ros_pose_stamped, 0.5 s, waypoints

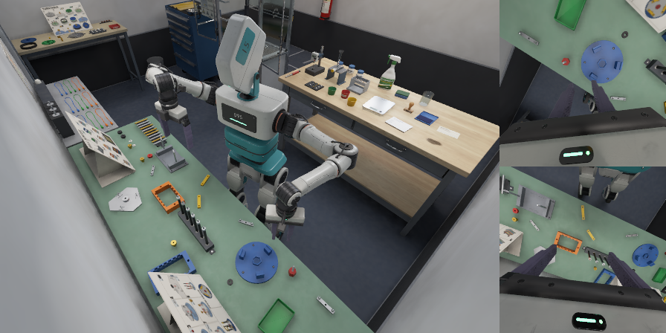R 428 -106 1235, 0 0 -100, 0 100 0, 128. L 469 440 1047, 0 0 -100, 48 -88 0, 44. Base. Camera 952 636 1935, -57 -41 -71, -58 82 0
right_pose: {position: {x: 0.4276, y: -0.1064, z: 1.2347}, orientation: {x: 0.000, y: 1.000, z: 0.000, w: 0.000}}
right_gripper: {position: 0.1280}
left_pose: {position: {x: 0.4691, y: 0.4404, z: 1.0471}, orientation: {x: 0.969, y: 0.247, z: -0.002, w: 0.001}}
left_gripper: {position: 0.0440}
base: {forward: 0.0000, left: 0.0000, turn_left: 0.000}

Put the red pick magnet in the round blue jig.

right_pose: {position: {x: 0.4277, y: -0.1062, z: 1.2351}, orientation: {x: 0.000, y: 1.000, z: 0.000, w: 0.000}}
left_pose: {position: {x: 0.4852, y: 0.5222, z: 0.9468}, orientation: {x: 0.933, y: 0.359, z: 0.002, w: -0.001}}
